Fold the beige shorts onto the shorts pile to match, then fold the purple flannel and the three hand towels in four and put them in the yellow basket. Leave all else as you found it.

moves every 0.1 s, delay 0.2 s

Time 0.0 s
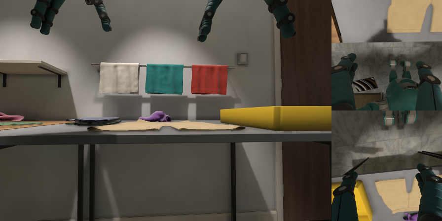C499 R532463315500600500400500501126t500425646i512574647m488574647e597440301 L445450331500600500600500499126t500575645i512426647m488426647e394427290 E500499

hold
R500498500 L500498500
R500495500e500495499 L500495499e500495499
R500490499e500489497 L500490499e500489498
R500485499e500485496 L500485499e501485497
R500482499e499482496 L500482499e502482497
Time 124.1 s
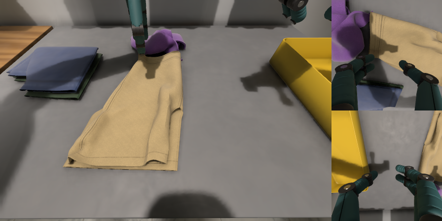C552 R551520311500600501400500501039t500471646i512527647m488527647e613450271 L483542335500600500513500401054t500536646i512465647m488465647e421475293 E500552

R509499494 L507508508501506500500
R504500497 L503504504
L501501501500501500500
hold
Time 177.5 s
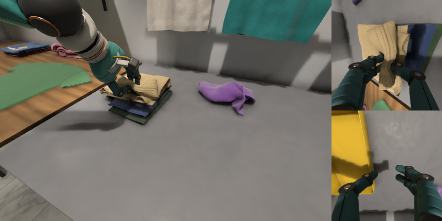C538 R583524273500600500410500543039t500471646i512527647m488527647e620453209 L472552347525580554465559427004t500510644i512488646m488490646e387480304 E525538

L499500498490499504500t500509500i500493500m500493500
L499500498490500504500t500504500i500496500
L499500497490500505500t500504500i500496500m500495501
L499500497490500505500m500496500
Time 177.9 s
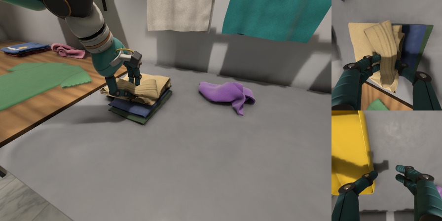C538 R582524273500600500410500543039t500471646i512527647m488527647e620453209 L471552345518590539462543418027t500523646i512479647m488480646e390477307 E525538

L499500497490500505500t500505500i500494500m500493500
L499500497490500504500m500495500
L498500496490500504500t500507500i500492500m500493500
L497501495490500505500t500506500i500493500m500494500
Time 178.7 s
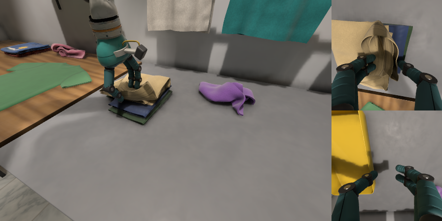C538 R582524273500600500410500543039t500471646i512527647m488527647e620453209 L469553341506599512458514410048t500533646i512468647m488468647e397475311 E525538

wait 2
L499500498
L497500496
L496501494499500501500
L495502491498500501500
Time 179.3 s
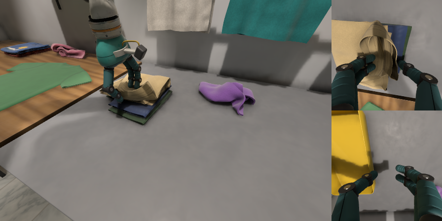C538 R583524273500600500410500543039t500471646i512527647m488527647e620453209 L469553341506599512458514410049t500534646i512467647m488467647e397475311 E525538

L495502489498500501500
L494501488498500501500
L493500487
L492500487499500501500
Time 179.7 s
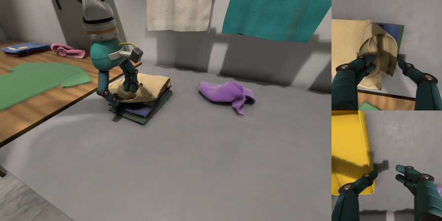C538 R583524273500600500410500543039t500471646i512527647m488527647e620453209 L467553337505599510458511410049t500534646i512467647m488467647e395475310 E525538

L493501486
L493501485
L493500485
L494500486
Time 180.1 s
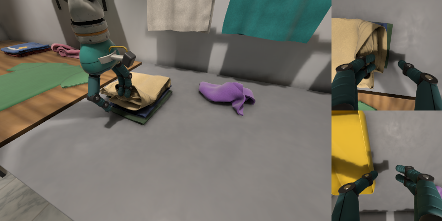C538 R583524273500600500410500543039t500471646i512527647m488527647e620453209 L463554330503600509458510410049t500534646i512467647m488467647e392474308 E525538

L494500487
L495500489499500500500
L496499491
L496497493
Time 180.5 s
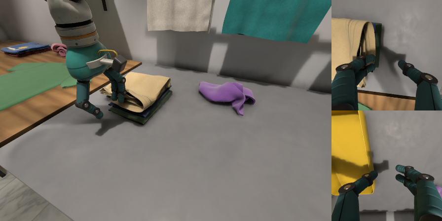C538 R583524273500600500410500543039t500471646i512527647m488527647e620453209 L461554324503600509458509410049t500534646i512467647m488467647e389473306 E525538

L496494494
L497491494
L498488495
L498486496
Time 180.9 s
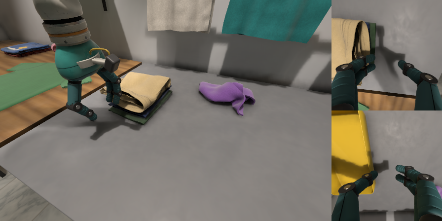C538 R583524273500600500410500543039t500471646i512527647m488527647e620453209 L459552321503600508458509410049t500534646i512467647m488467647e387471305 E525538

L498483496
L498482497
L499483497
L499484499
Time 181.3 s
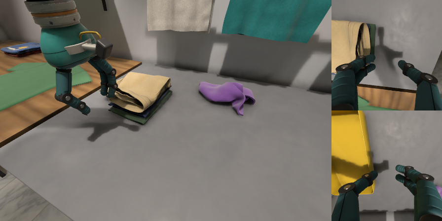C538 R583524273500600500410500543039t500471646i512527647m488527647e620453209 L458545319504600508458509410049t500534646i512467647m488467647e385467303 E525538

L500488499
L500492499
L500495500
hold
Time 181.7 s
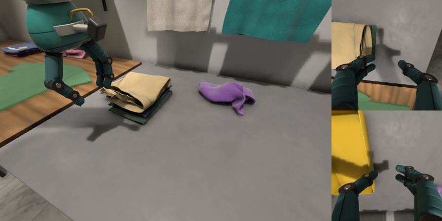C538 R583524273500600500410500543039t500471646i512527647m488527647e620453209 L458539318503600508458509410049t500534646i512467647m488467647e384464302 E525538

hold
hold
R499499505501499500500 L502496501500499500500
R497498511502498499500 L505491502500497500500i500501500
R494498518503497499500 L508485504500495499500
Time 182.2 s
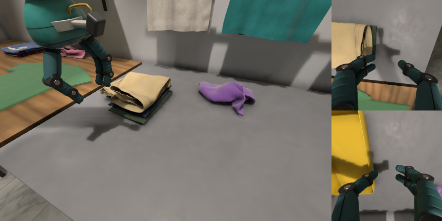C538 R582524273500600500410500543039t500471646i512527647m488527647e620453209 L458538318503600508458509410049t500534646i512467647m488467647e384463302 E525538

R492498523504495499500 L510480506500493499500t500499500
R490498528505494498500 L513477507499492499500m500501500
R489498532506494498500 L515476508499491499500
R489499533506493498500 L516477509500490500500t500495499i500504499m500504499
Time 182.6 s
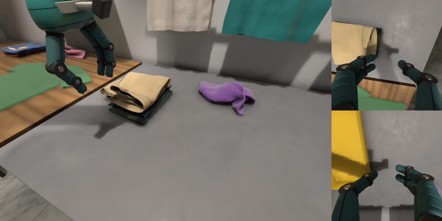C538 R581523278501600503408500539039t500471646i512527647m488527647e618454214 L460533320504600508463509408049t500534646i512468647m488467647e386462304 E525538

R488500532506493498500 L517479511500490499500t500498500i500502500m500502500e517494510
R488500532506493498500 L518484511500491499500t500495499i500504499m500504499
R488500532506494499500 L518487511500491499500t500501500i500500501m500500501
R488502533506495499500 L519489512501492498500i500499500
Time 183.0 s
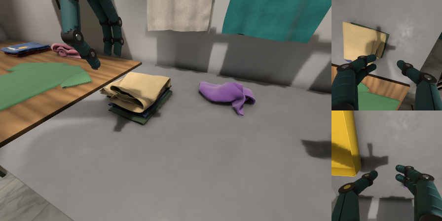C538 R575523294504599513404500528039t500471646i512527647m488527647e614456225 L468521324504600508479509403044t500531645i512470646m488470646e392460308 E525538

R488502533506495499500 L519489514502492498500
R487502532505495499500e486502520 L520490515502492498500i500499500
R487503532505495499500 L521491515502493498500
R487504532506495499500 L521493516502493498500
